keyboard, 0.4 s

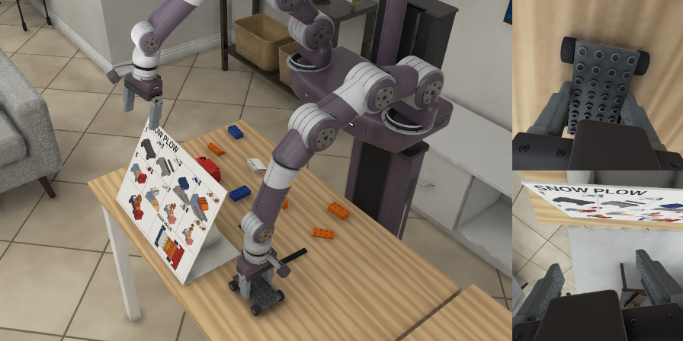R -298 799 1201, -18 98 -6, 75 9 -66, 94. L 17 1127 890, 0 100 0, 80 0 60, 63. Base. Camera 1159, 1 63 77, 100 -1 0

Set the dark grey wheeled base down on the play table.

R> d17 s3 i1 q2 x40 L> d9 r10 w2 x12
